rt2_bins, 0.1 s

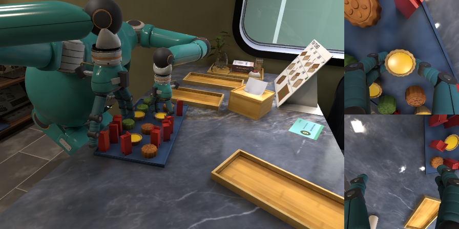R 382 -419 187, 0 0 -100, 0 100 0, 126, tips 0 -75 146, 12 74 147, -12 74 147. L 364 -52 26, 0 0 -100, 86 -51 0, 43, tips 0 29 146, 12 -31 147, -12 -30 147. Base. Camera 667 -840 472, -28 84 -46, 94 33 4

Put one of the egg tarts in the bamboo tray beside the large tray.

0 128 128 128 128 128 128 0 128 128 128 128 128 128 128 128 128 128 128 129 128 128 128 202 128 128 128 128 128 128 128 128 128 128 128 128
